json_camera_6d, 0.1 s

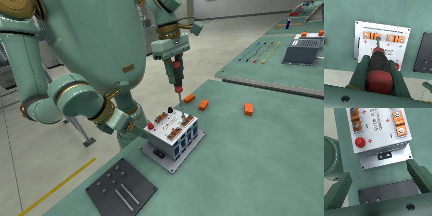R -89 66 468, 47 45 76, 72 30 -62, 94. L 46 -99 470, 21 83 51, -73 48 -49, 29. Base. Camera 504, -15 -81 -57
{"right": {"position": [-0.089, 0.066, 0.468], "rotation": [0.503, -0.844, 0.184, 0.725, 0.296, -0.622], "gripper": 0.094}, "left": {"position": [0.046, -0.099, 0.470], "rotation": [0.650, 0.272, -0.709, -0.731, 0.478, -0.487], "gripper": 0.029}, "base": [0.000, 0.000, 0.000]}

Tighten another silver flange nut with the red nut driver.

{"right": {"position": [-0.089, 0.066, 0.468], "rotation": [0.503, -0.844, 0.184, 0.725, 0.296, -0.622], "gripper": 0.094}, "left": {"position": [0.044, -0.097, 0.469], "rotation": [0.911, 0.022, -0.412, -0.354, 0.552, -0.755], "gripper": 0.020}, "base": [0.000, 0.000, 0.000]}
